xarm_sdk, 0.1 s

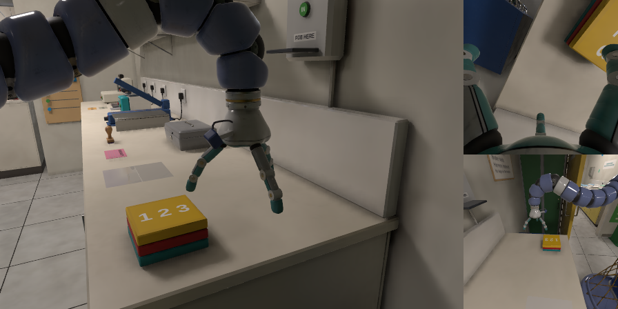R 791 -149 117, 1 0 -100, -3 100 0, 142, tips 0 -99 136, 86 50 136, -86 49 135. Camera 551 -609 339, 41 87 -29, 90 -43 -2
arm.set_servo_cartesian([791.2, -148.9, 117.4, -179.7, 0.5, -178.3])
arm.set_gripper_position(850)
arm.move_thumb(0.0, -99.1, 135.5)
arm.move_index(85.7, 49.6, 135.8)
arm.move_middle(-85.9, 49.3, 135.1)

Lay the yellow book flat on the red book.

finish()
